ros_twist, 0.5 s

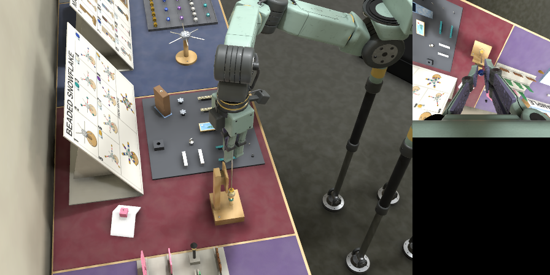R 702 309 236, 0 0 -100, -34 94 0, 13. Base. Camera 878 1019 1110, -11 -65 -75, -98 17 0

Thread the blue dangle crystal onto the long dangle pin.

twist: {linear: {x: -0.011, y: -0.004, z: -0.011}, angular: {x: 0.00, y: 0.00, z: 0.00}}
gripper: {position: 0.010}
cmd_vel: {linear: {x: 0.000, y: 0.000}, angular: {z: 0.000}}
